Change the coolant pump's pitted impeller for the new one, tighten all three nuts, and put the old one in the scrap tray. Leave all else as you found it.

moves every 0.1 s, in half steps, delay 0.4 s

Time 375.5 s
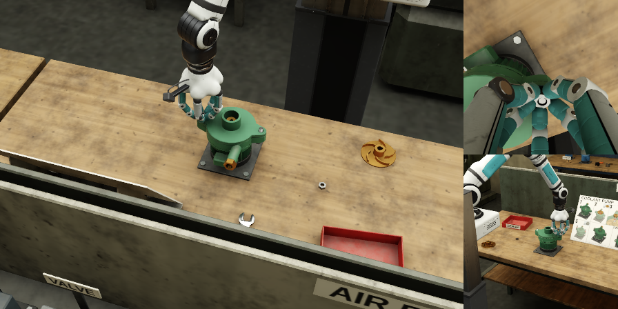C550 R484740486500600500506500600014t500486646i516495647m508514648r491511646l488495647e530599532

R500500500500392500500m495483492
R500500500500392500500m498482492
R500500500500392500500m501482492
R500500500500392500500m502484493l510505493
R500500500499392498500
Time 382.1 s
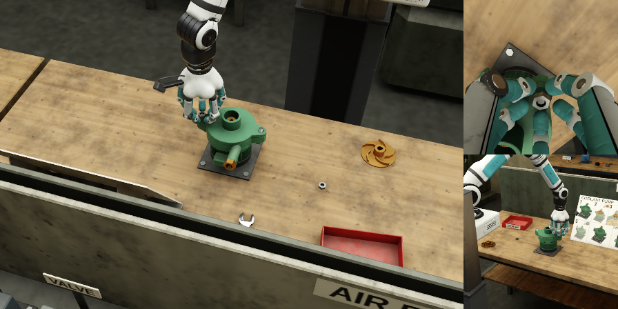C550 R484740486501600500557500582028t500478647i521493647m513518646r487518646l479493646e530600532

Rt500502500i498501500m499498500r501499500l502501500
R501498502500496500500t500505500i495502500m498496500r502497500l504502500
Rt500505500m497496500l504502500
R499498503500496500500t500505500i495502500m497496500r502497500l505502500
R501498502498492501500t500505500i495502500m497496500r502497500l505501500
R501500502498484501500t500505500i495502500m497496500r502497500l505501500
R502500504500450500500t500500499i499500499m500499499r503496500l500500499
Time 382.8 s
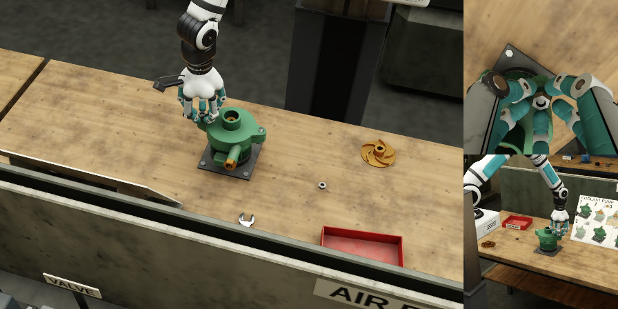C550 R484740486500600500557500582025t500480647i519494647m512517647r488517646l481494647e530599532

R502500504502414499500t500503499i497500499m499497499r501499500l503501499
R501500502500398500500t500507497i492501496m496494496r503496497l508503496
R501500502500394500500t500510496i488503494m493491495r505493495l512505494
R502500504500394500500t500511494i486503492m492488492r507490492l515505491
R502500504500394500500i487503493m493489493r507490493
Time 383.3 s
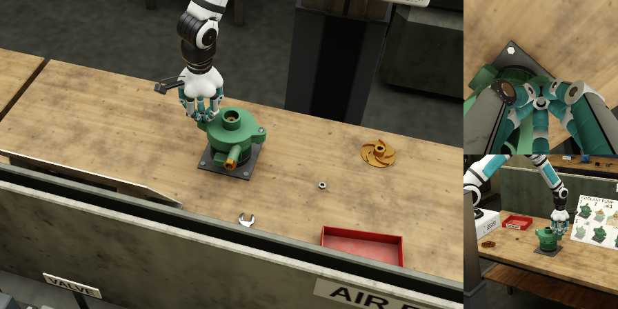C550 R483740486500600500540500592016t500484648i515496648m509513647r490513647l485495648e530599532

R502498504500394500500l514504492
R502498504500394500500r506490494
R502498504500394500500
R502498504500394500500
R500498504500394500500
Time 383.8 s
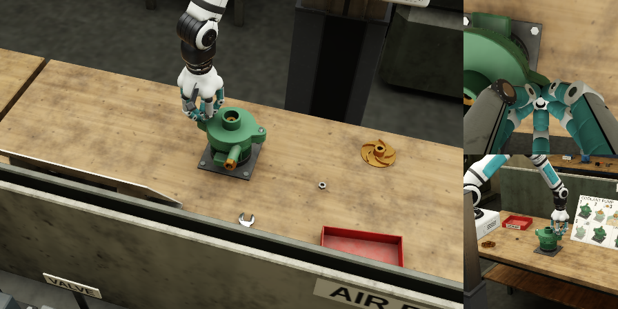C550 R483740486500600500446500584013t500486647i513496647m508512647r491513646l485495647e530599532

R500498504500394500500
R499498503500392500500
R499498503500392500500
R501498502501394502500m492491493r504490494
R500498500501394502500
